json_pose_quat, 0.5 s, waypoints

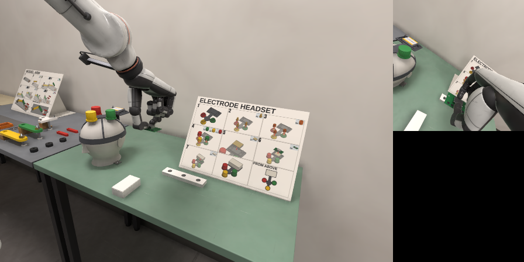R 577 -121 975, 2 -1 -100, 100 -6 2, 3, tips 24 49 154, 26 83 157, 9 63 90, -15 60 81, -31 59 73. Base. Camera 81 -528 1210, 84 42 -36, 46 -89 4
{"arm": {"position": [0.577, -0.121, 0.975], "rotation": [0.010, 0.727, 0.686, 0.005], "gripper": 0.003, "thumb": [0.024, 0.049, 0.154], "index": [0.026, 0.083, 0.157], "middle": [0.009, 0.063, 0.090], "ring": [-0.015, 0.060, 0.081], "little": [-0.031, 0.059, 0.073]}, "base": [0.000, 0.000, 0.000]}

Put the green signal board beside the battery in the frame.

{"arm": {"position": [0.650, 0.024, 1.033], "rotation": [0.008, 0.717, 0.697, 0.004], "gripper": 0.000, "thumb": [0.025, 0.052, 0.153], "index": [0.026, 0.080, 0.155], "little": [-0.030, 0.059, 0.073]}}
